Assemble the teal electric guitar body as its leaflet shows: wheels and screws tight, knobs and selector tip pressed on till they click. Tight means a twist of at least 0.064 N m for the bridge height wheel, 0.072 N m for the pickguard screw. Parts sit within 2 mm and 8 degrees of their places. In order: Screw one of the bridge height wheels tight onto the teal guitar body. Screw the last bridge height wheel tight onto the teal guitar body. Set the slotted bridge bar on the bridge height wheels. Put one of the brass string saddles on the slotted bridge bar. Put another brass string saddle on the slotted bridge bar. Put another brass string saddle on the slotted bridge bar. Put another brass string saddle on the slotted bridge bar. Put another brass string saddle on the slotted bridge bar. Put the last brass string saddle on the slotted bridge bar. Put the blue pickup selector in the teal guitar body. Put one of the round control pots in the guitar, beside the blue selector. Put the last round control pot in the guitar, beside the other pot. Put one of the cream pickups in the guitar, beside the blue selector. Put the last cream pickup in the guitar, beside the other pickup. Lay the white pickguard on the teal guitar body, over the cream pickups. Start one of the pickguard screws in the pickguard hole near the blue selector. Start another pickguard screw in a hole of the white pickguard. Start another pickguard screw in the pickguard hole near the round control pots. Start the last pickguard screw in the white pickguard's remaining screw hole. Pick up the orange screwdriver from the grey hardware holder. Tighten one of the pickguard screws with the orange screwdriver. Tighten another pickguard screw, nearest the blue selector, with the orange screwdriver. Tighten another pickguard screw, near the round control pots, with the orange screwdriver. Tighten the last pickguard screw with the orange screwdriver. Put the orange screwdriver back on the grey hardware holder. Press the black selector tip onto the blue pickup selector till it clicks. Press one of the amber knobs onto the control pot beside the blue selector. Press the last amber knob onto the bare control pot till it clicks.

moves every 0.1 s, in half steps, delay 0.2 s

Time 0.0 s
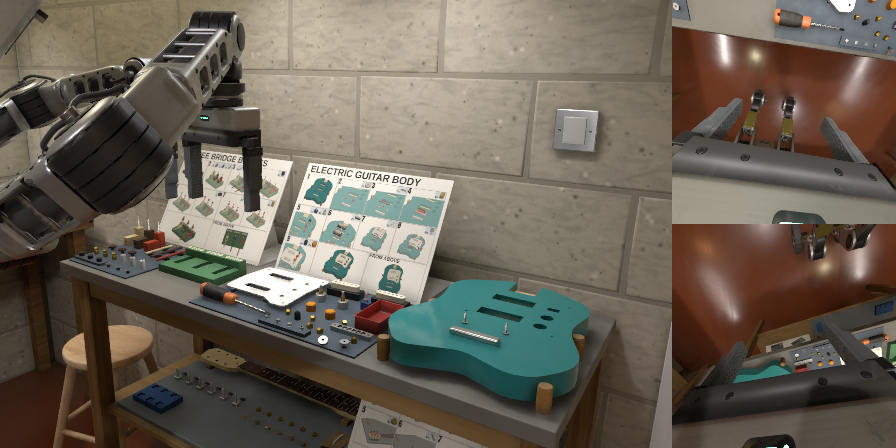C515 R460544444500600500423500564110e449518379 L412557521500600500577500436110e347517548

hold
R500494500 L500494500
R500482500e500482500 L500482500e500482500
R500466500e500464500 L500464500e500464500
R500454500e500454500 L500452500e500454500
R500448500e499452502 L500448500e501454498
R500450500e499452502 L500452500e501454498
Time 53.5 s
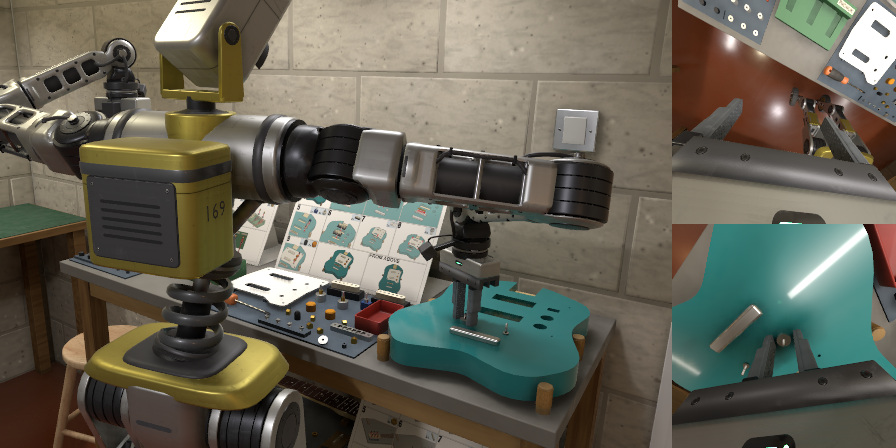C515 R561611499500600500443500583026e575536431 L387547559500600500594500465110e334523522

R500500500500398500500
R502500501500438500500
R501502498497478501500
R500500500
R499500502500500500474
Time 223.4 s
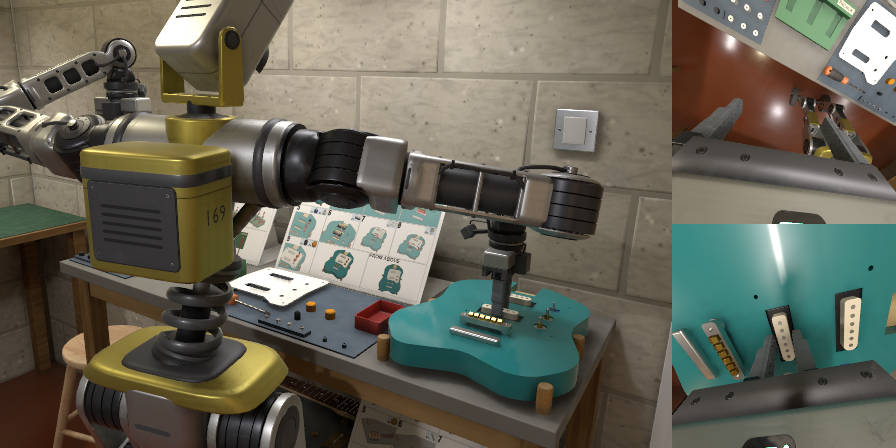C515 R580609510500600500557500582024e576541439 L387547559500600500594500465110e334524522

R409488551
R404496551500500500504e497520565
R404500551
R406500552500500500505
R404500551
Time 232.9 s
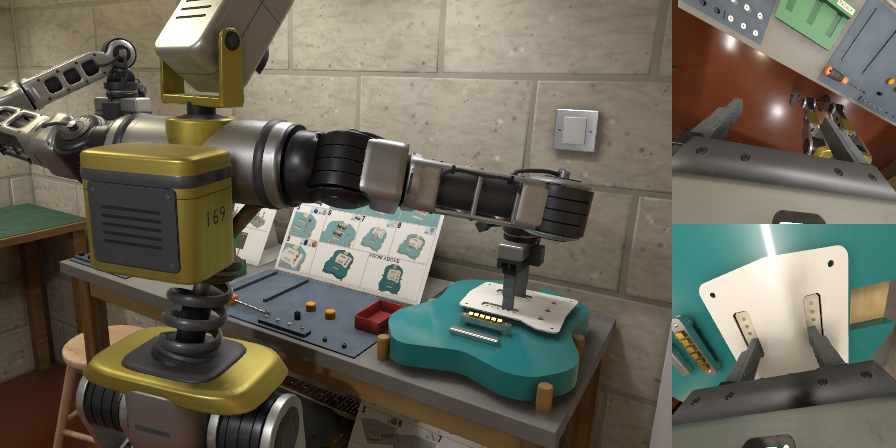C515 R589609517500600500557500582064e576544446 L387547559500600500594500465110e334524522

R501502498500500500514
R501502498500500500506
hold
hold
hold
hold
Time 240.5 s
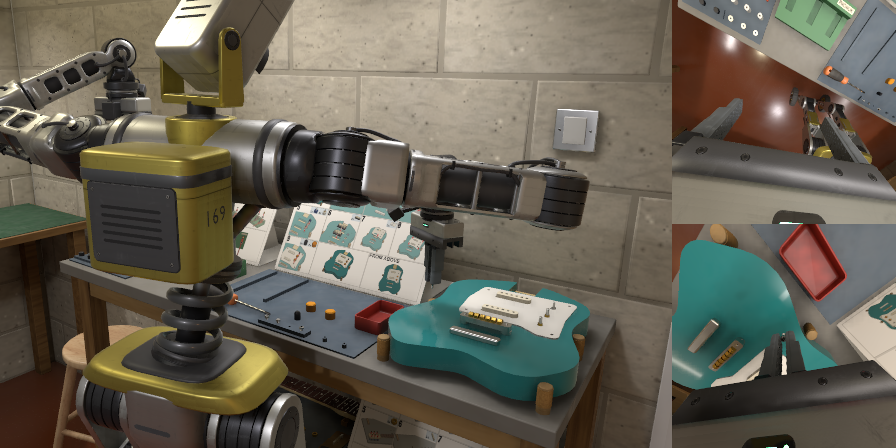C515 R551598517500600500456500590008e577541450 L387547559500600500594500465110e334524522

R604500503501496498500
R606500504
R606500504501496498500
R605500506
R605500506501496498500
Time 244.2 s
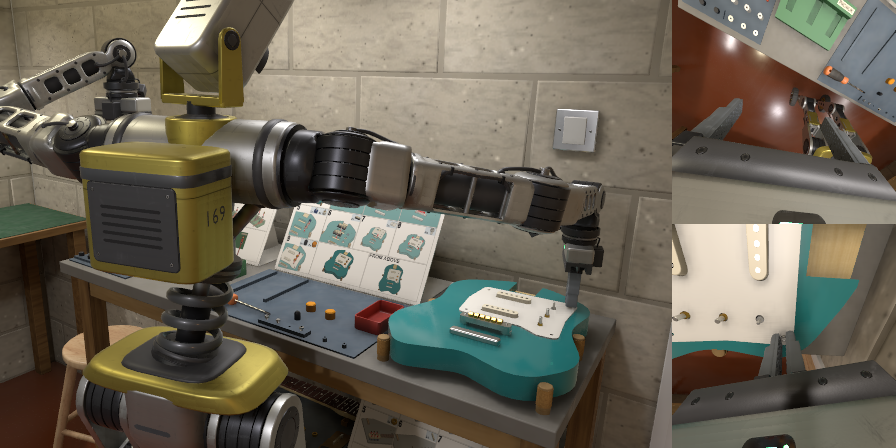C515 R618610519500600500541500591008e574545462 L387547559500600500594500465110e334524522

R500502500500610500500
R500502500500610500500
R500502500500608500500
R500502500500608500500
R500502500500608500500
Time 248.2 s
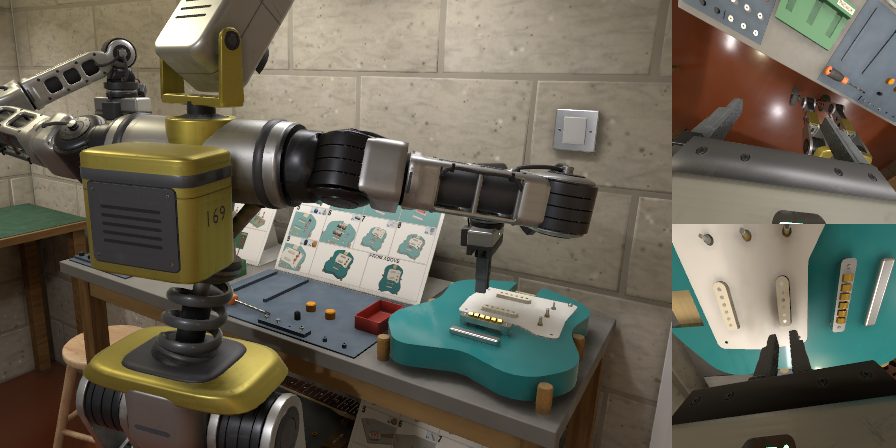C515 R569602516501600500463500407017e577542444 L387547559500600500594500465110e334524522

R397500495499420502500
R395500494499420502500
R395500494502420501500
R398500493500420500500
R398502493499420502500e486518564
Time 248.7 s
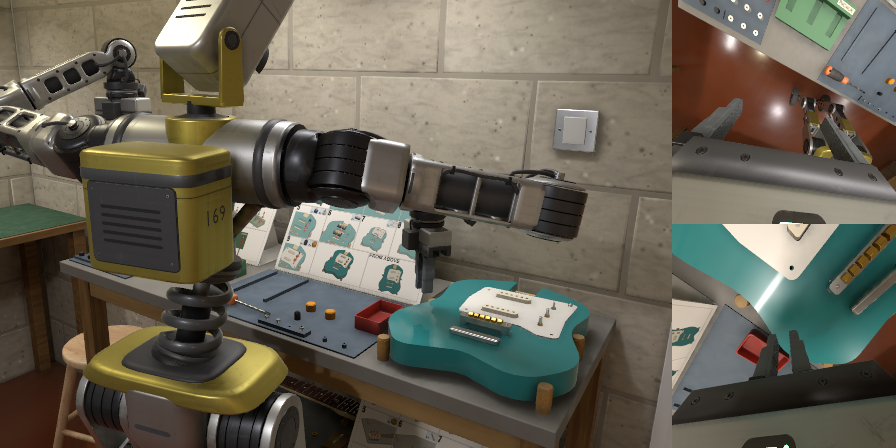C515 R540602514500600500538500408017e576545450 L387547559500600500594500465110e334524522

R397500495499420502500
R395500494500422500500
R395500494500422500500
R395500494499420502500
R397500495499420502500
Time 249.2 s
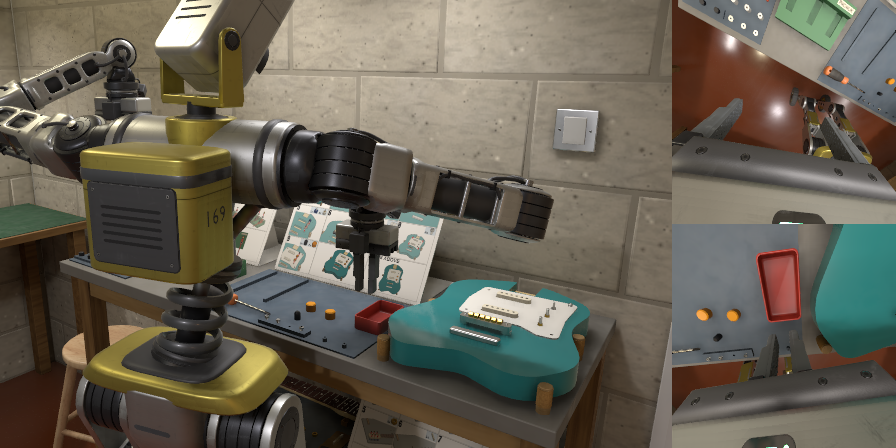C515 R512602512501600500592499460017e571551469 L387547559500600500594500465110e334524522

R404508494500424500500
R415522494500430500500
R438538496499450502500
R468554498501478503500
R489548499e493516497
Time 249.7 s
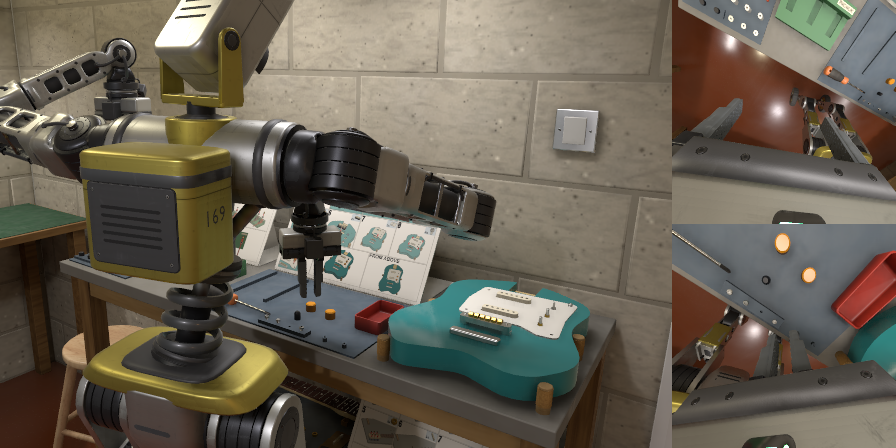C515 R486605511501600500596499529017e556558492 L387547559500600500594500465110e334524522

R498524499500500500500
R500504500
hold
hold
hold
hold
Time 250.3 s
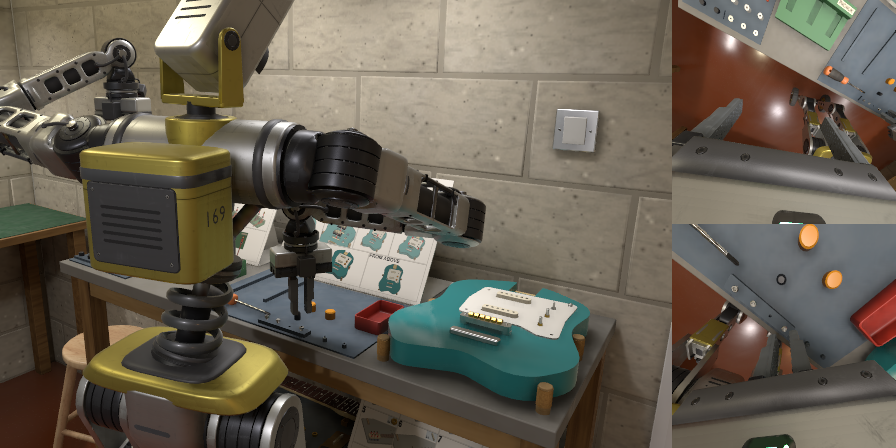C515 R484613511500600500594500534017e553561493 L387547559500600500594500465110e334524522

hold
R500520500
R500538500
R502540501
R503530499
R500516500
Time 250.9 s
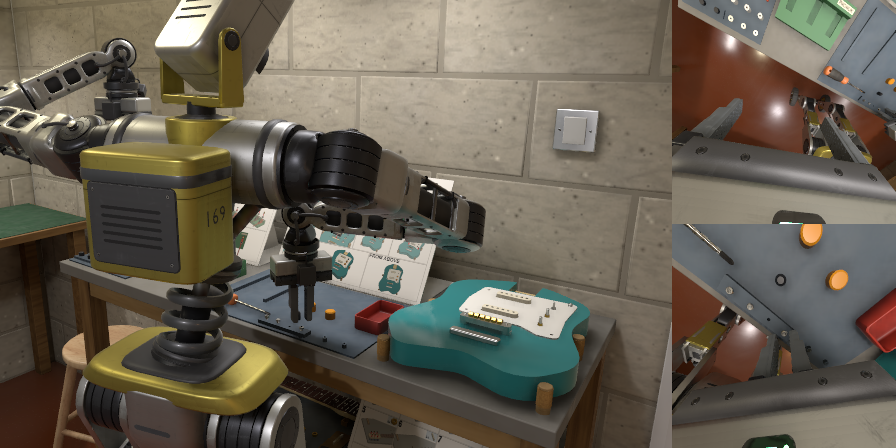C515 R484618511500600500594500534017e553563492 L387547559500600500594500465110e334524522

R498506499
hold
R500500500500500500483
hold
hold
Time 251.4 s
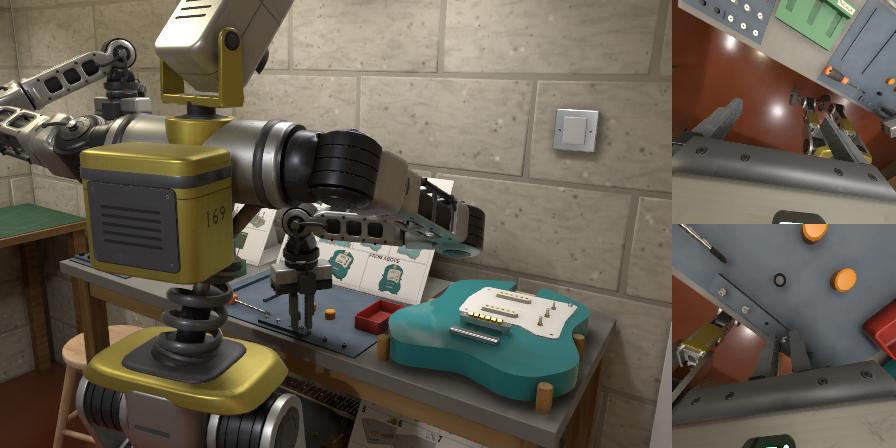C515 R484621511500600500594500534015e553565491 L387547559500600500594500465110e334524522

hold
hold
hold
R500472500
R500440500
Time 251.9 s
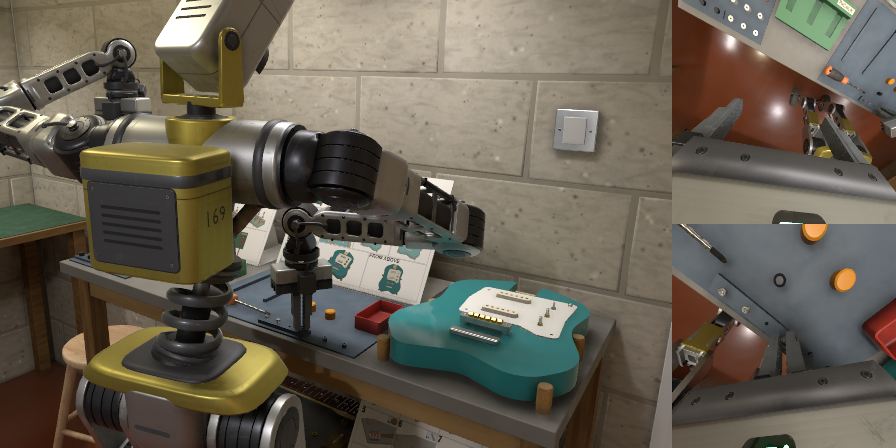C515 R484621511500600500594500534008e553565491 L387547559500600500594500465110e334524522

R504416502
R512408503500496500500
R543428513500474500500
R573456522498450499500
R590480528497438501500
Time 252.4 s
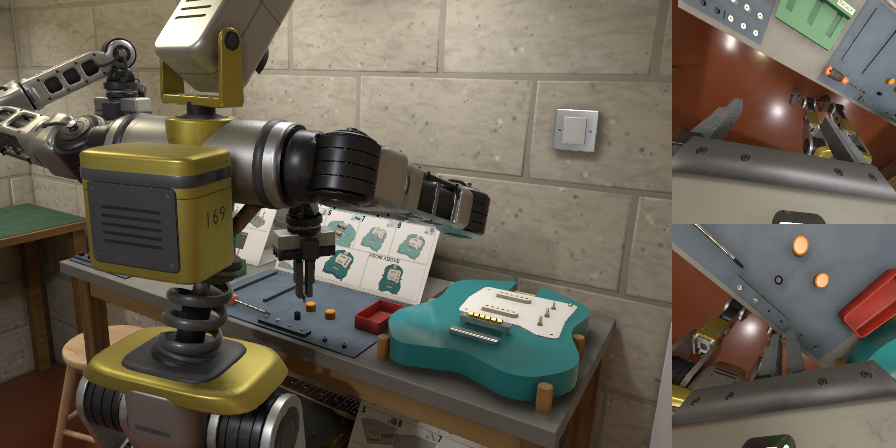C515 R486602511500600501593500538008e555557494 L387547559500600500594500465110e334524522

R598494531500436500500
R600500532500436500500
R598500531500436500500
R600500532501434498500
R600500532501434498500
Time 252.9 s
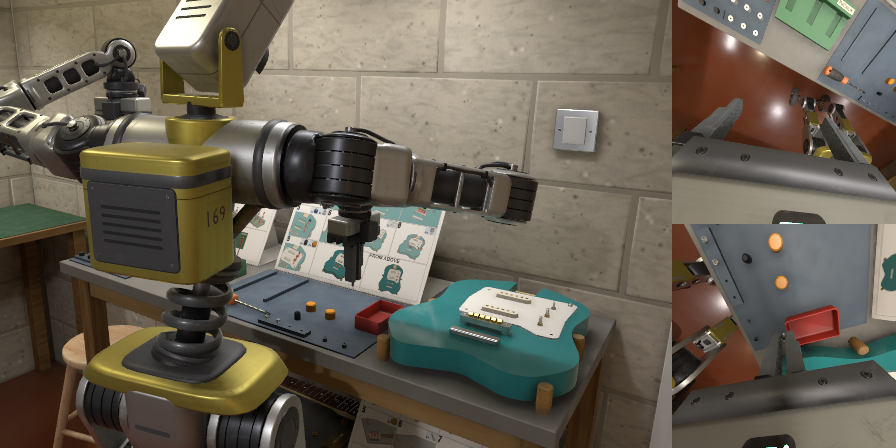C515 R511599519499600499557501582008e569547478 L387547559500600500594500465110e334524522

R599500530500434500500
R599500530500434500500
R600500532500434500500
R600500532501434498500
R598500531501434498500
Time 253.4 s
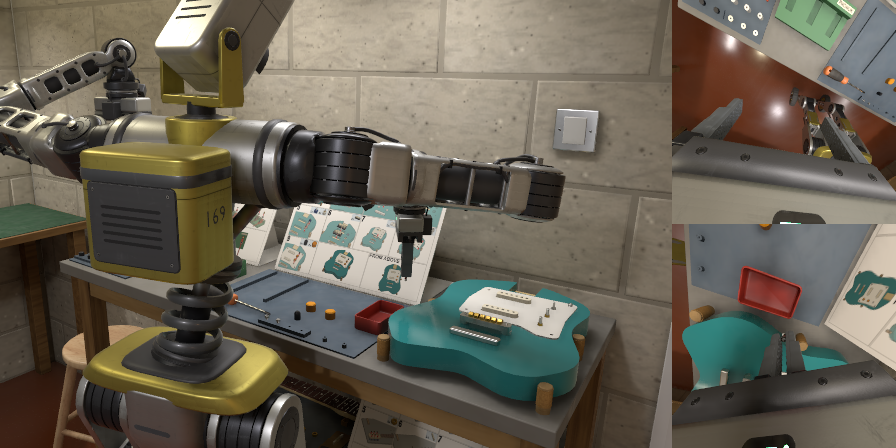C515 R539598528500600499499501600008e574542466 L387547559500600500594500465110e334524522

R598500531500434500500
R598500531500434500500
R598502531501434498500
R598502531501434498500
R593506532501438498500
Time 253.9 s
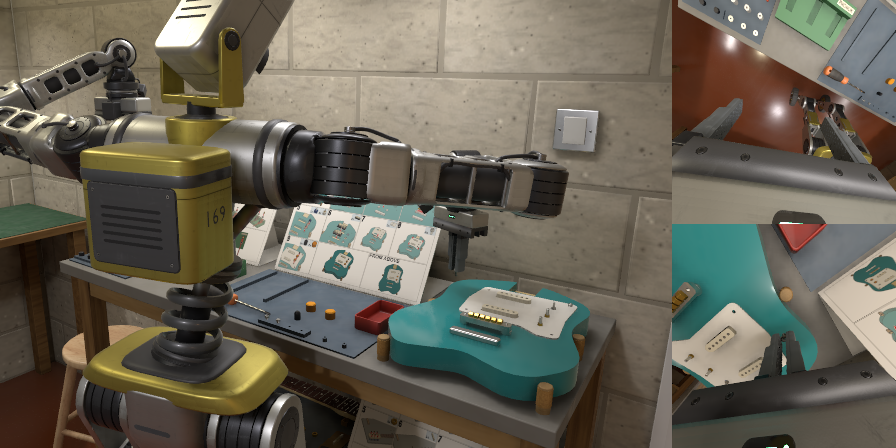C515 R566599536499600499441500581008e575541465 L387547559500600500594500465110e334524522

R567526522501454498500
R536542512501474498500
R514532504
hold
hold
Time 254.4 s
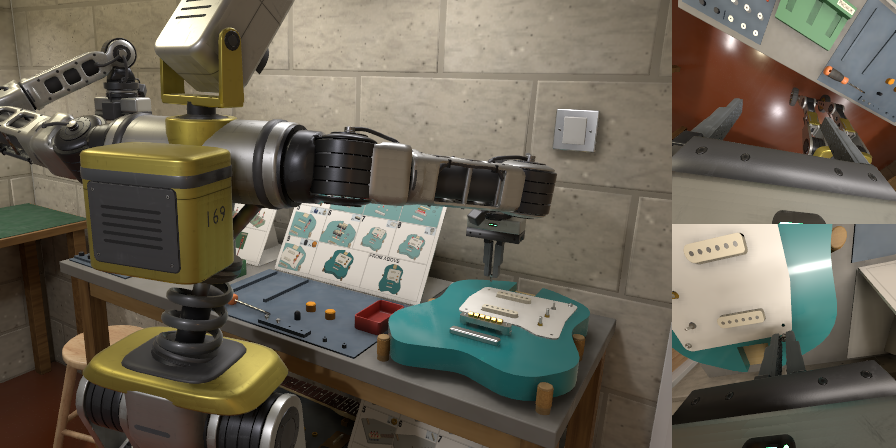C515 R584605542500600500414500551008e573542471 L387547559500600500594500465110e334524522

hold
R500502500
hold
hold
hold
R494506495
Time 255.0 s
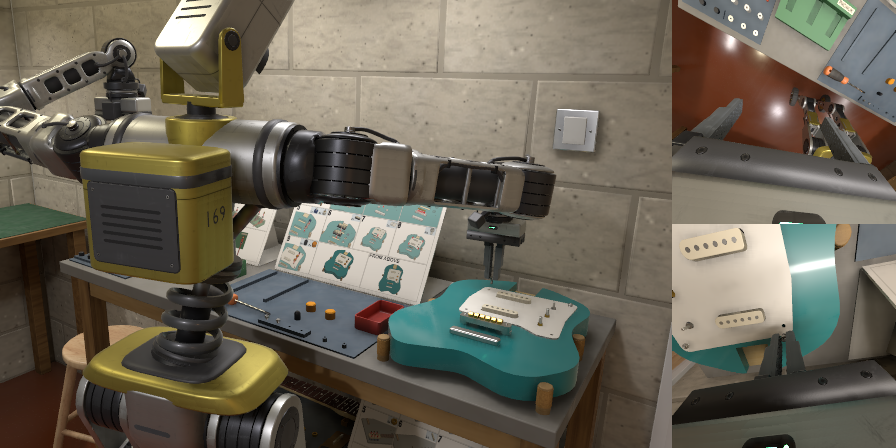C515 R584605542500600500414500551008e572543471 L387547559500600500594500465110e334524522

R490514489
R493516490
R499512497
R502510501499500502500
R502510501
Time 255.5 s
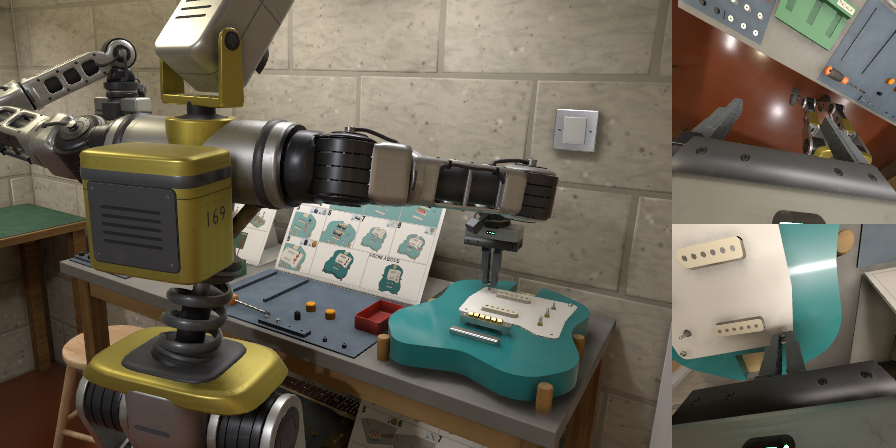C515 R583608540500600500414500551008e573543469 L387547559500600500594500465110e334524522

hold
R500502500
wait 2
R500504500
R500508500500508500500
R500508500500546500500e500496500
